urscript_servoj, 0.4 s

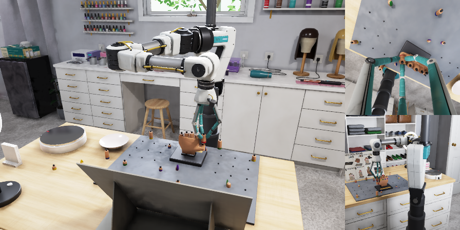R joints 80 72 -83 113 -94 89 -4, 419 -305 128, 0 0 -100, -70 -71 0, 15, tips 0 -15 198, 11 7 198, -12 7 199. Torso joints 443. Base. Camera 1187 -799 611, -83 39 -40, 42 91 -1
servoj([1.3980, 1.2483, -1.4412, 1.9652, -1.6416, 1.5616, -0.0747])
rq_move(233)
set_thumb([0.000, -0.015, 0.198])
set_index([0.011, 0.007, 0.198])
set_middle([-0.012, 0.007, 0.199])
set_torso([0.443])
set_base([0.000, 0.000, 0.0000])

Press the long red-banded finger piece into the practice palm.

servoj([1.3846, 1.2346, -1.4512, 1.9456, -1.6486, 1.5654, -0.0802])
rq_move(254)
set_thumb([0.000, -0.007, 0.196])
set_index([0.000, 0.000, 0.194])
set_middle([-0.001, -0.001, 0.195])
